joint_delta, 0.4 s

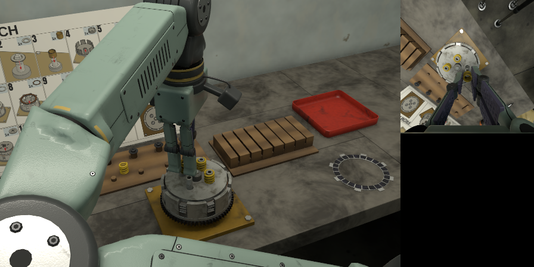R joints -69 106 69 116 67 101 88, 624 53 135, 1 0 -100, -65 76 0, 17. Torso joints 569. Base. Camera 167 286 538, 71 -41 -57, -51 -86 -3

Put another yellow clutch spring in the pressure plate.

R499494504513501495494497 B500500500
